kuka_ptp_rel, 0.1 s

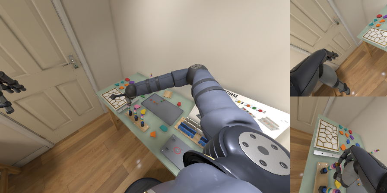R joints 89 42 -108 102 46 -65 87, 591 -185 147, 0 1 -100, 98 -18 0, 2, tips 17 34 106, 18 57 108, 7 45 65, -10 42 58, -22 41 52. L joints 76 37 -35 106 55 -115 43, 548 216 439, 0 0 -100, -100 0 0, 96, tips 15 12 123, 21 -106 124, 4 -106 125, -13 -107 122, -28 -104 102. Torso joints 753. Base. Head -31 44. Camera 120 -43 669, 62 -37 -69, -51 -86 0

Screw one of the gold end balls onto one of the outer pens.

R: PTP_REL {A1 -1.06, A2 -2.91, A3 1.91, A4 -2.45, A5 1.84, A6 -7.42, A7 7.90}
R: GRIP(0.0)
L: PTP_REL {A1 0.20, A2 -0.08, A3 0.01, A4 -0.09, A5 0.06, A6 -0.14, A7 0.00}
SET_torso({t1 -1.2})
